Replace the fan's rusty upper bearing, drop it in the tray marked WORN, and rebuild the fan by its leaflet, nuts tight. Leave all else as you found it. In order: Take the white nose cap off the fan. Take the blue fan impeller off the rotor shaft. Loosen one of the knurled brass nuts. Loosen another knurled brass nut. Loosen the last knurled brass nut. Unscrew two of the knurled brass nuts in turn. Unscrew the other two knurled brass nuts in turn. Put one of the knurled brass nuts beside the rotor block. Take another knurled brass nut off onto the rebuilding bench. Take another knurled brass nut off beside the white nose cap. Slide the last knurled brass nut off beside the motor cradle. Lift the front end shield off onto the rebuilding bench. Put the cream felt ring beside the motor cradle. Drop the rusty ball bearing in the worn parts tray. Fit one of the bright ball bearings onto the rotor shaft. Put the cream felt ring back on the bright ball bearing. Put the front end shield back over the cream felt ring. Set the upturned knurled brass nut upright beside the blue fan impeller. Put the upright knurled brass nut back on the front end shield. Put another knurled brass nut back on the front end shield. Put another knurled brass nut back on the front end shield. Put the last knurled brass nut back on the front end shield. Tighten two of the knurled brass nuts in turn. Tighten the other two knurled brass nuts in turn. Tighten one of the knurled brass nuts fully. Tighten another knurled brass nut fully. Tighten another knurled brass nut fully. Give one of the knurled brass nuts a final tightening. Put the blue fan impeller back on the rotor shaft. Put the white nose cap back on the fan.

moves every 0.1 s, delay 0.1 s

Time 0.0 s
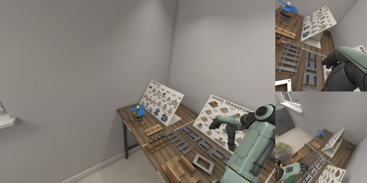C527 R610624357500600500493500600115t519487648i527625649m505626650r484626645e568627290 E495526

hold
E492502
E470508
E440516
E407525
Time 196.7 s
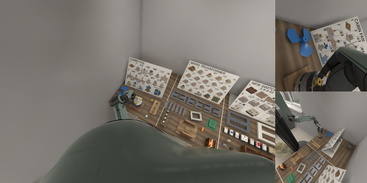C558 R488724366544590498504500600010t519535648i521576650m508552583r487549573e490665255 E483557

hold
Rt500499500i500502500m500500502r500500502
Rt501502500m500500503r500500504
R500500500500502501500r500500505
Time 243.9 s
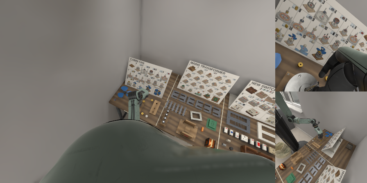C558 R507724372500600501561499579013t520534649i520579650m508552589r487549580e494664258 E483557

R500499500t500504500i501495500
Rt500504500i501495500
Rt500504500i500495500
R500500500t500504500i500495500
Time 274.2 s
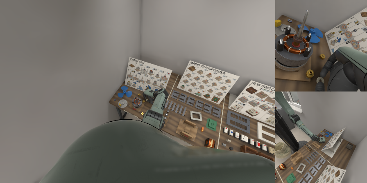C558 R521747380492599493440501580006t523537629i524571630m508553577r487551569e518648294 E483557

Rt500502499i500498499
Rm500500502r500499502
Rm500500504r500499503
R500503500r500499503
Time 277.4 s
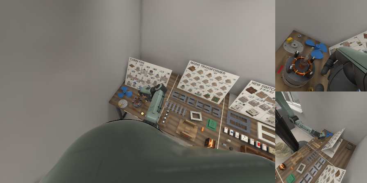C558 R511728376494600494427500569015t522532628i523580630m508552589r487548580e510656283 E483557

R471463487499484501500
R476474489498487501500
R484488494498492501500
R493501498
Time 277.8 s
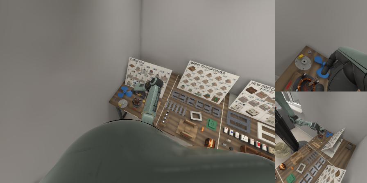C558 R499712370496600493414500551015t523532628i523580630m508552589r487548580e506657281 E483557

R499505500
R500503500500499501500
hold
hold
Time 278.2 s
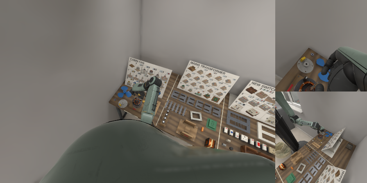C558 R497712369496600492412500548015t523532628i523580630m508552589r487548580e505657281 E483557

R500502500
R500512500
R500523500
R500531500
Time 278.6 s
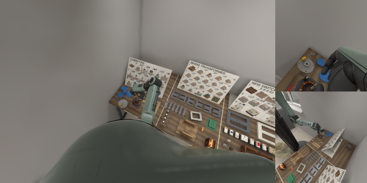C558 R497715369495600492412500548015t523532628i523580630m508552589r487548580e506657282 E483557

R500534500
R500529500
R500521500
R500511500
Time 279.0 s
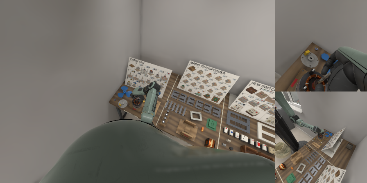C558 R497728369495599491412500547015t523532628i523580630m508552589r487548580e506656283 E483557

hold
hold
Rt500502500i500498500
Rt500505500i501495500
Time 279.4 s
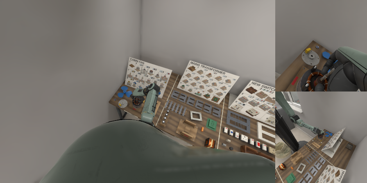C558 R497731370495600492412500548015t523532628i523580630m508552589r487548580e506656284 E483557

hold
Ri501495500
Ri500495500
Rt500501500i500495500
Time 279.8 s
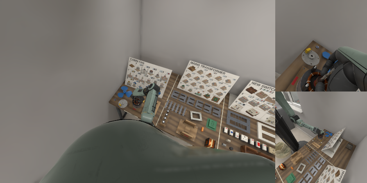C558 R497731369495600492412500548008t523537629i524575630m508552589r487548580e506656284 E483557

Rt500497500i500495500
Rt500500499i500499499
Rt500503498i500498498m500500497r500501497
Rm500500496r500500496
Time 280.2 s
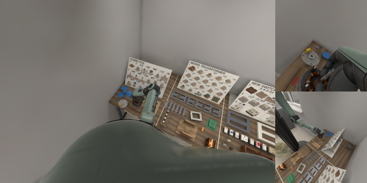C558 R497731370495600492412500548007t522535629i524571631m508552589r487548580e506656284 E483557

Rt500504499i500497499
Rt500504499i501496499m500500496r500500497
Rm500500496r500500497
Rm500500496r500500497
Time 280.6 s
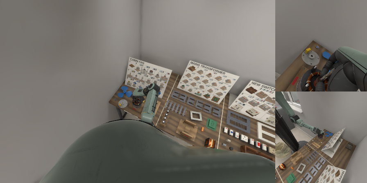C558 R497731370495600492412500548006t522537628i524572630m508552585r487548575e506656284 E483557

Rm500500496r500501497
R500500500m500500496r500501497
R500496500
R500489500i500496498m500501497r500501497
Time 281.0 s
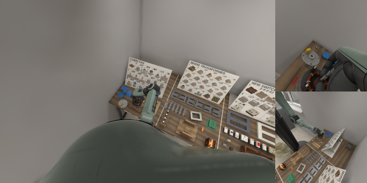C558 R497731370495600492412500548006t522537628i524572631m508552579r487549572e506656284 E483557

R500478500
R500469500t500503499i500497499m500501500r500502499
R500464500m500500502r500500501
R500461500m500500503r500500502
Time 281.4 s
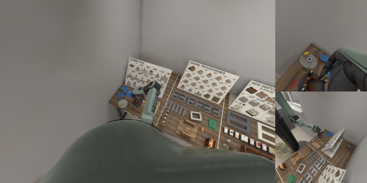C558 R497722369495600492412500548007t522537629i524572631m508553577r487550569e506657282 E483557

R498454501500501500500
R496448502500502499500t501504498i501496498
R492448503502504496500i501495498m500500499r500500499
R489449503505506493500t501505498m500500498r500501498
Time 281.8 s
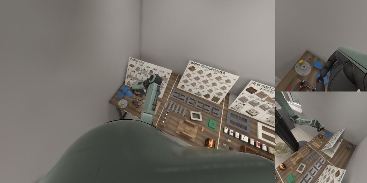C558 R496702370496600493413500549007t522537629i524572631m508553580r487550571e505657281 E483557

R486448504507508491500t500505498m500501497
R484446505508510491500r500501498
R485451504507509492500
R488462504505506494500
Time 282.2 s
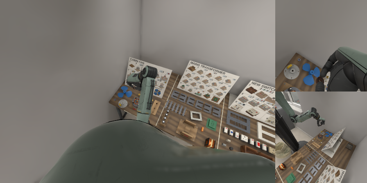C558 R492679372509600503420505560007t523537629i524572631m508554577r487551569e501658280 E483557

R493477503503503496500
hold
Rt500504499
R500500500t500503499i501497498m500499501r500499501
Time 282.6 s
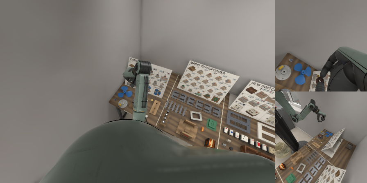C558 R488668373516598508424507565007t523537629i524572631m508554577r487552568e498657282 E483557

Rm500499503r500499503
Rt500503499m500499504r500499504 B502500498
B507500492
B513500485
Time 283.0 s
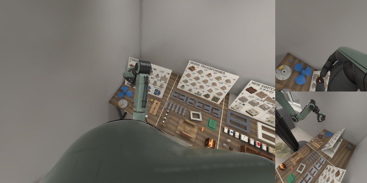C558 R488668373515598508424507565007t522537629i525571631m508553579r487551570e498657283 E483557

B520500481
B527500477
R501501502499501500500i500498499m500500501r500499501 B532500473
B537500466
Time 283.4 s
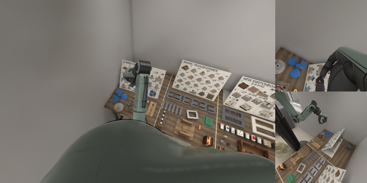C558 R488668373515598508424507565007t522537629i525571630m508553581r487550572e498657283 E483557

B542500459
B546499453
B549499447
B552499443
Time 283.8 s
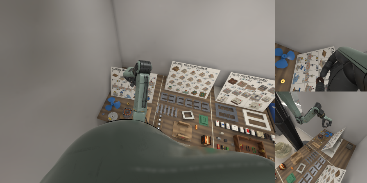C558 R489668373516599507425507565007t522537629i524572631m508553581r487549573e499657283 E483557

B554499440
R501500500 B555498436
B555498434
B554498436
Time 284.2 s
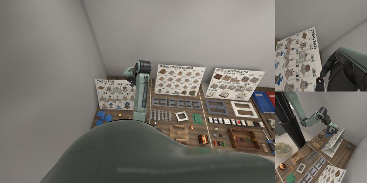C558 R489668373516599507425507565007t522537629i524572631m508553581r487549573e499657283 E483557

R501500500 B552498437
B550498438
B547498442
R500499499501500500500 B544499447
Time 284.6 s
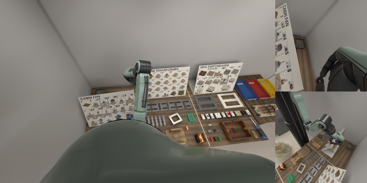C558 R489668373516599507425507565007t522537629i524572631m508553581r487549573e499657283 E483557

B539499452
B534499457
B529499464
B523500473
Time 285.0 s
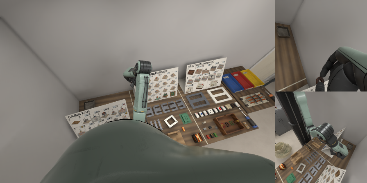C558 R489668373516599507425507565007t522537629i524572631m508553582r487549573e499657282 E483557

R500500499 B516500481
B509500487
R499499498
hold
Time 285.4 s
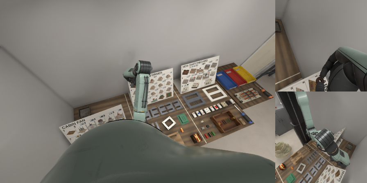C558 R489668373515599507425507565007t522537629i524572631m508553582r487549573e499657282 E483557

hold
hold
hold
hold
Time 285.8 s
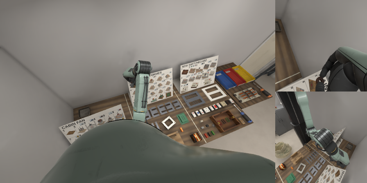C558 R488668373515598508425507565007t522537629i524572631m508553582r487549573e498657283 E483557

hold
hold
R486499495500498499500
R471500492500495499500
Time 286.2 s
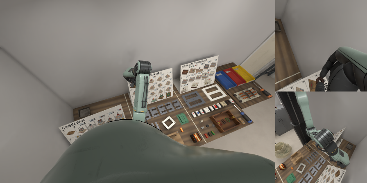C558 R489668373516598508425507565007t522537629i524572631m508553582r487549573e498657282 E483557

R457501488500493498500
R447500485500492498500
R442500483500491498500
R442500483500490498500
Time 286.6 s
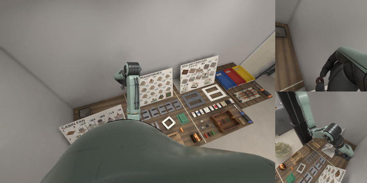C558 R471668368518598509419509558007t522537629i524572631m508553582r487549573e492658280 E483557

R443503484500490498500
R444506485500490499500
R445509485499490499500
R446511486499490498500t501504498i500497499r500500499
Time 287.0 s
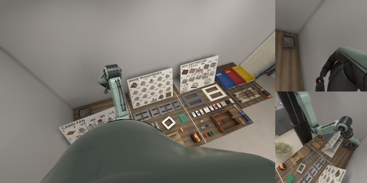C558 R446669361520597512412512545007t522537629i524572631m508553582r487549573e483658278 E483557

R447514486500489498500m500500499r500501498
R449517487500488498500t501505498i500496499m500500497
R450520488500488499500i501495498r500501497
R451521488500489499500m500500497
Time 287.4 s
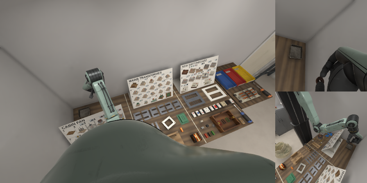C558 R422676356522596515406517530006t523537629i524572631m508553580r487550571e475657278 E483557

R451521488500489498500t500505498m500501497r500501497
R451522488500489498500
R453527489500488499500
R457531492500488499500
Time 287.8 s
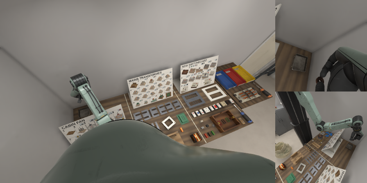C558 R400685350524596518403521513007t523537629i524572631m508554577r487551568e466655278 E483557

R465533495501489499500
R473535497501491499500
R480537500500493500500
R486538502500494500500
